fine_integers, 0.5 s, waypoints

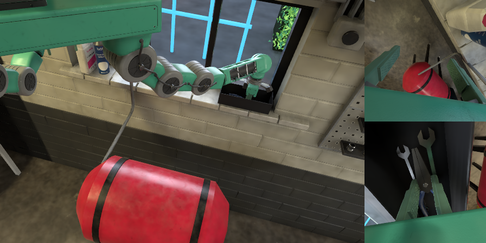R 132 -857 9, 1 0 -100, -79 62 -1, 25. L 547 -57 217, 0 0 -100, 0 -100 0, 104. Base. Camera -645 -82 937, 60 -32 -73, -40 -91 7
13186,-85731,865,-13724,28170,-39,2524,54677,-5705,21681,31415,1,2,10400,0,0,0

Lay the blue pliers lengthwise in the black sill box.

13191,-85722,926,-13750,28217,-104,3839,54678,-5694,21686,31416,0,2,10400,2,1,0
